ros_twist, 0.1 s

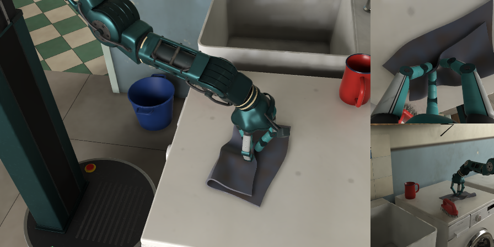R 627 -148 30, 5 2 -100, -94 -33 -6, 13, tips 0 -9 152, 24 14 153, -7 4 149. Camera 672 -850 807, -20 68 -70, 97 22 -7

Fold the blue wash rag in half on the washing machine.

twist: {linear: {x: 0.060, y: -0.001, z: 0.009}, angular: {x: -0.01, y: -0.05, z: -0.21}}
gripper: {position: 0.000}
thumb: {thumb_x: 0.000, thumb_y: 0.000, thumb_z: 0.000}
index: {index_x: 0.000, index_y: 0.000, index_z: 0.000}
middle: {middle_x: 0.000, middle_y: 0.000, middle_z: 0.000}
